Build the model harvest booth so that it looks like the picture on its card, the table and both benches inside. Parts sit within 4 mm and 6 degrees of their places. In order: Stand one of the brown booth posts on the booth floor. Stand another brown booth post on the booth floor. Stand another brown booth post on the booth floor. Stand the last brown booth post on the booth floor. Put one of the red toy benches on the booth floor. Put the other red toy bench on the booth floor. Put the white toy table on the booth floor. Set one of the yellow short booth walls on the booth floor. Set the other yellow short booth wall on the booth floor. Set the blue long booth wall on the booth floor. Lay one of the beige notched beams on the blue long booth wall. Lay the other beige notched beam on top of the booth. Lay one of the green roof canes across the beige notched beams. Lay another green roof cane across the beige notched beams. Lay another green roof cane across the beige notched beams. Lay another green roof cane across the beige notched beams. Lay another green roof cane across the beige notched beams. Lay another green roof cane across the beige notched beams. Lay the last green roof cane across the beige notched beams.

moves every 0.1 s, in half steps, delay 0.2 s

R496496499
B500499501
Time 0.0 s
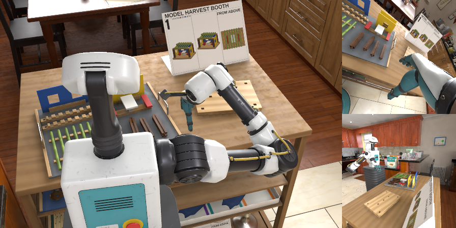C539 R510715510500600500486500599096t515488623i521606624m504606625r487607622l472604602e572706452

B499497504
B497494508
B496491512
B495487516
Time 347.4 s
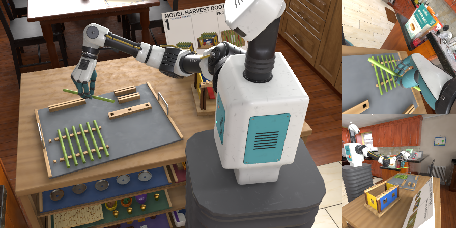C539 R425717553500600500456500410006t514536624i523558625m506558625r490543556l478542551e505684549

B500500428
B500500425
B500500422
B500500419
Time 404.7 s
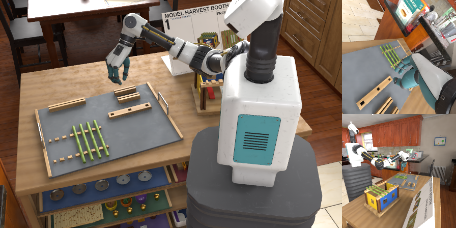C539 R446717570500600500434500425017t515531624i524563625m506563625r490540566l478539559e527687552

R466520463500512500500
R459524455502514501500
R455528451502516501500
R450528450500516500500
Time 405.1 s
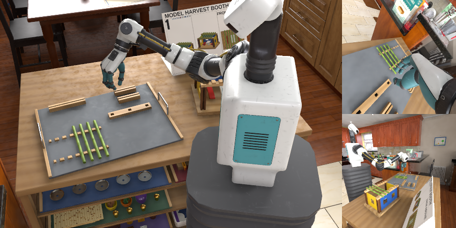C539 R440721563500600500429500430018t515530624i524563625m506563625r490540566l478539559e522693546

R449530449500516500500
R450530447502516501500
R453530447502516501500
R454530448502516501500
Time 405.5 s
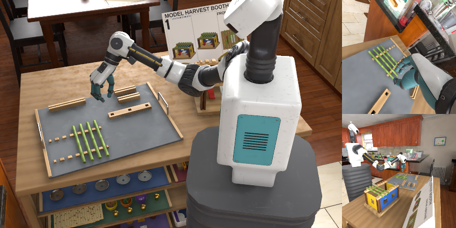C539 R429728553500600499421500439018t515530624i524563625m506563625r490540566l478539559e514700535

R454528448500516500500
R452528448500516500500
R452528448502516501500
R454528448502516501500
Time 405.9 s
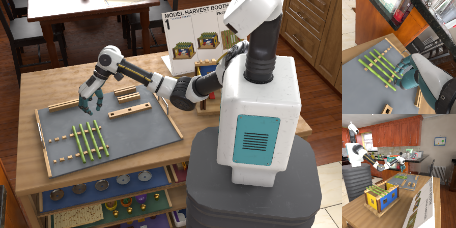C539 R418735542500600499414500449018t515530624i524563625m506563625r490540566l478539559e506704523

R458528453502514501500
R463528460502512501500
R473530470502510501500
R482532478500506500500
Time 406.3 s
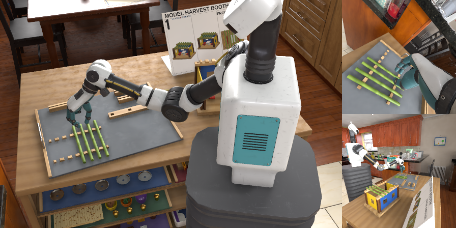C539 R407743532500600500408500460018t515530624i524563625m506563625r490540566l478539559e500705512

R488534486
R493532492502502501500
R499526494
R504520495
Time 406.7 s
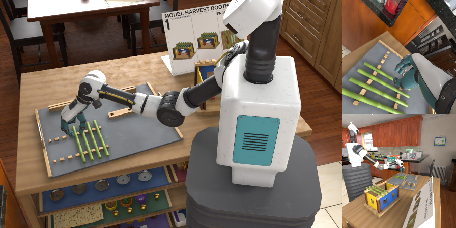C539 R404750529500600500407500462018t515530624i524563625m506563625r490540566l478539559e498705508

R504512498
R501508498
hold
hold
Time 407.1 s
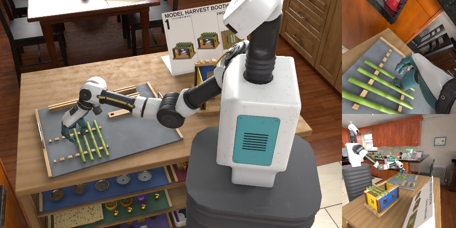C539 R404754529500600500407500463018t515530624i524563625m506563625r490540566l478539559e498705508

hold
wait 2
R504500498
R504502498
R501506498499500502500
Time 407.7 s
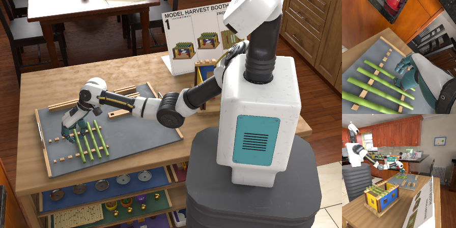C539 R404755529500600500407500463018t515530624i524563625m506563625r490540566l478539559e498706507

R501508498
R503508500
R503506500
R503506500
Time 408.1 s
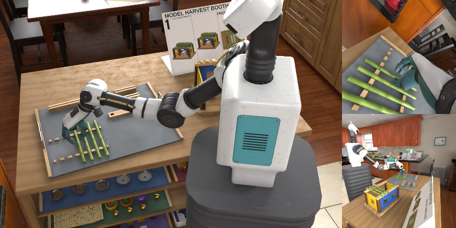C539 R404757529499600500407499463018t515530624i524563625m506563625r490540566l478539559e498706508

R501506498
R501506498
R500506497
R501506496
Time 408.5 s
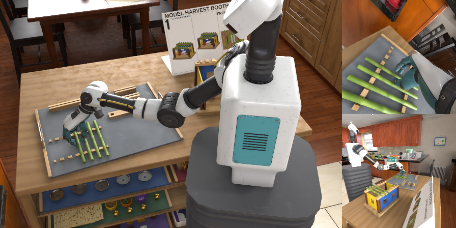C539 R404759529499600500407499463018t515530624i524563625m506563625r490540566l478539559e498705508

R502504497
hold
hold
hold
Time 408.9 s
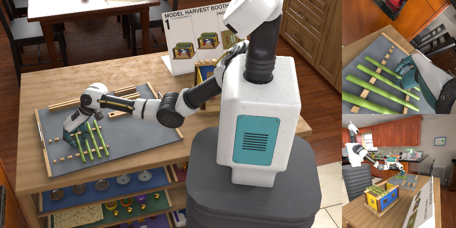C539 R404761529499600499407499463018t515531624i524563625m506563625r490540566l478539559e498705508

hold
R501498498
Rt500505500i500495500m500495500
R502500497
Rt500505500i500494500m500495500
Rt500505500i500494500m500495500
Rt500505500i500499500m500499500
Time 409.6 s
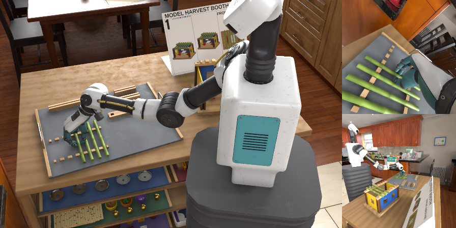C539 R404761529499600500407499463011t515534625i524559626m506559626r490540566l478539559e498705508

R502502497t500502499i499497499m500498499
Rt501507497i499496498m500497498r500500499l501500499
Rt501511496i499493498m500495497r500500497l501500497
Ri499494498
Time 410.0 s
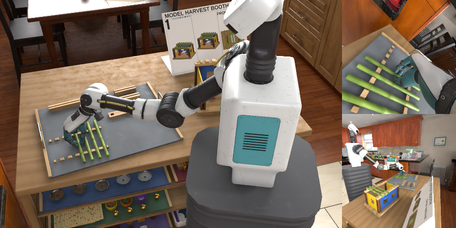C539 R404761529499600500407499463008t515535625i524558626m506558626r490540566l479539559e498705508

Rr500500497l501500497
R502500497r500500497l500500498
R502498497l500500498
R502496497r500500497l500500498
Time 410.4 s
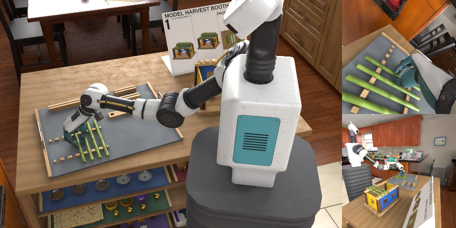C539 R404761529499600500407499463007t515535624i524557626m506557625r491540562l479539556e498705508

R502494497
R501490498m500496499r499501497l500501498
R501486498
R501482498
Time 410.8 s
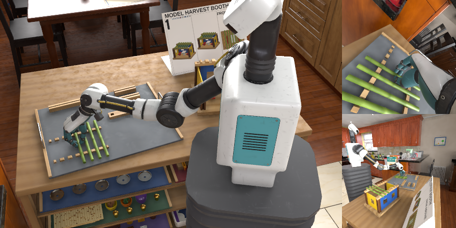C539 R404761529499600500407499463006t515536624i524557626m506557625r491540559l479539554e498705507

R500484497r500501498l500501499
R494490495
R489494491
R488496490
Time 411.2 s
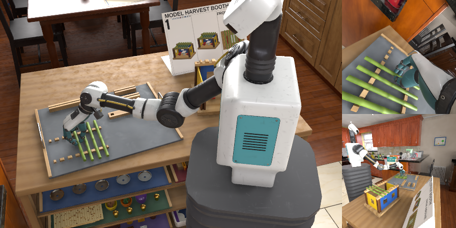C539 R404759529499600500407499463006t515536624i524557626m507557625r490541557l478541552e497705507

R488498493m499496498r500502499l500501499
R491500495
hold
hold
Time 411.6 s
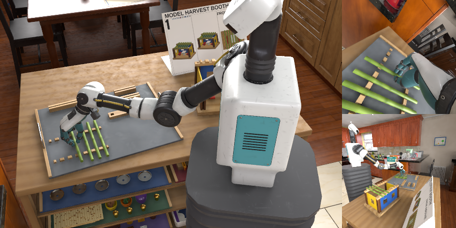C539 R401759528499600500407499463006t515536624i524557626m506557625r490543556l478542551e494702507

R502498497
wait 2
Rt501505498i499497499m500498499
Rt501500500i500499500m500499500
R502500497t500498500i500502500m500502500
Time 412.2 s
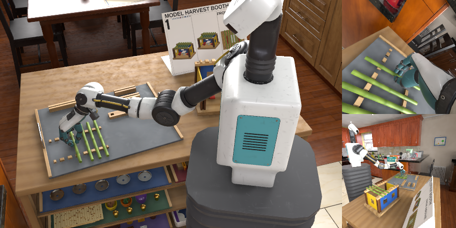C539 R400759528499600500407499463007t515535624i524557626m506557625r490543555l478542551e494702507

Rt500496500i500505500m500505500
hold
hold
Ri500502500r500498504l500498504
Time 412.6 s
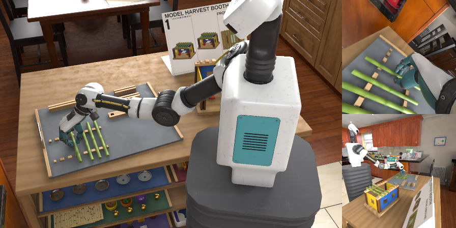C539 R400760528499600500407499463015t515531624i524561626m506562625r490543555l478542551e494702506

Ri500501500l500499503
R501498498r500498507l501498506
R501502498r500499504l501500503
R502502497t500505500i500494500m500495500r500499506l501499505
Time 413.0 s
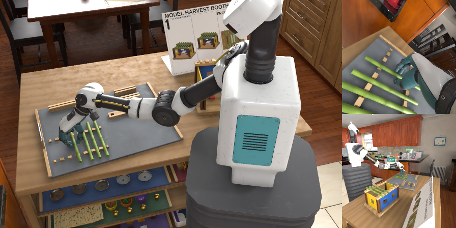C539 R400760528499600500407499463016t515531624i524563626m506562625r490541561l478540556e494702506

R502498497
Ri500493499m500495500
Rt500499500i500493500
Rt501504499i499498499
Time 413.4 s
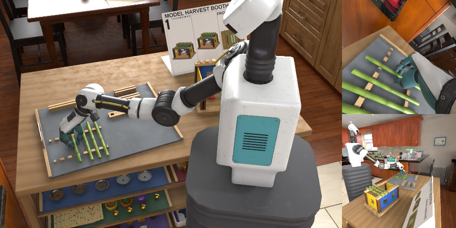C539 R400761527499600500407499463009t515534625i524557626m506558626r490540566l479539559e494702506

Rt501509497i499497498m500497498r500500498l500500498
Rt502512497r500500497
Rt501510497i499496499m500496498l501500497
Rr500500497
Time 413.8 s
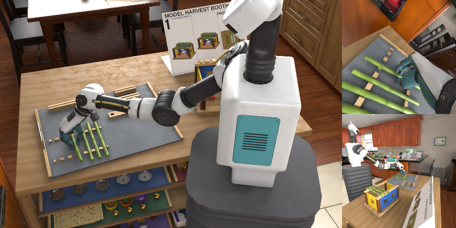C539 R400761528499600500407499463007t515535624i524556625m507557625r490540564l479539558e494702506

Rr500500497l501501498
Rt501507498r500500497l500500498
hold
R501494498i499495498r500500497l500500498
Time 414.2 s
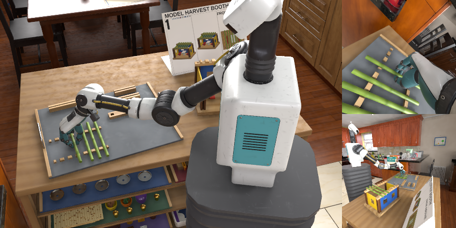C539 R400761528499600500407499463006t515536624i524556626m507557625r490540561l479540555e494702506

R501490498
R503488500
R506484499r500501498l500501498
R507480498
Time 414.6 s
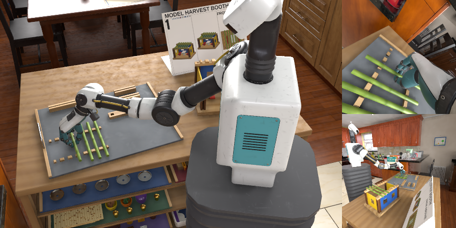C539 R400759528499600500407499463005t515536624i524556625m507557625r490540558l479540553e494702507

R510470503
R517462508t500508498r499501499l500501499
R523454516500496500500
R531448525500494500500
